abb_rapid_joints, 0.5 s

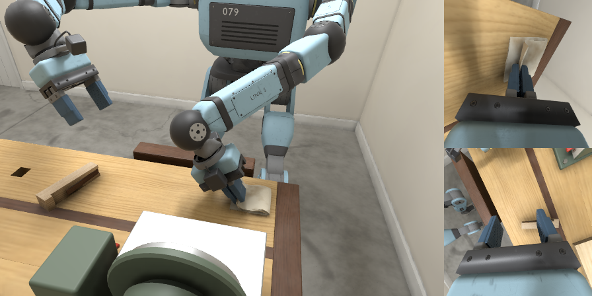R joints 91 38 -90 72 114 -67 134, 761 -236 1051, 14 53 -84, 97 -26 0, 64. L joints 84 -8 -110 35 78 -100 45, 758 67 894, -3 57 -82, -3 82 57, 3. Torso joints 269. Camera 1216 106 1322, -81 -14 -57, -19 98 4
T_ROB_R: MoveAbsJ [90.9,38.4,-89.9,71.7,113.8,-66.9,133.6], vmax, fine, tool0;
T_ROB_R: g_MoveTo 63.7;
T_ROB_L: MoveAbsJ [84.4,-7.6,-110.0,34.9,78.2,-99.7,45.4], vmax, fine, tool0;
T_ROB_L: g_MoveTo 2.9;
Set_torso [269.1];

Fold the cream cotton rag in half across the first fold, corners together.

T_ROB_R: MoveAbsJ [90.8,38.3,-89.9,71.5,113.8,-66.9,133.5], vmax, fine, tool0;
T_ROB_L: MoveAbsJ [84.4,-8.1,-109.9,34.2,78.2,-99.8,45.1], vmax, fine, tool0;
T_ROB_L: g_MoveTo 29.9;
